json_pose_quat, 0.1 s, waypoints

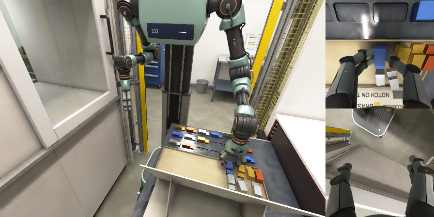R 206 -222 193, 0 0 -100, 85 52 0, 126, tips 0 -75 146, 12 74 147, -12 74 147. L 337 383 43, 0 0 -100, 2 100 0, 20, tips 0 19 145, 12 -18 146, -12 -17 147. Base. Camera 888 231 620, -82 -27 -51, -33 94 2
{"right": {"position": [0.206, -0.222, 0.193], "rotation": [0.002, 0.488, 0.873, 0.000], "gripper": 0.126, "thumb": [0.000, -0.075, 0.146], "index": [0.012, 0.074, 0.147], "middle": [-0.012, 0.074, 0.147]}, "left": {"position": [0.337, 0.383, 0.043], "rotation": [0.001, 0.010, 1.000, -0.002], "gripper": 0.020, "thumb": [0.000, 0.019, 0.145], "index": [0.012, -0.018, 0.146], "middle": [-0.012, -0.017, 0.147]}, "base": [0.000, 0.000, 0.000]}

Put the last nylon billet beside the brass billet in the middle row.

{"right": {"position": [0.207, -0.222, 0.193]}, "left": {"position": [0.336, 0.383, 0.075], "rotation": [-0.003, 0.010, 1.000, 0.000], "gripper": 0.005, "thumb": [0.000, -0.001, 0.137], "index": [0.012, -0.002, 0.140], "middle": [-0.012, -0.001, 0.140]}, "base": [0.000, 0.000, 0.001]}
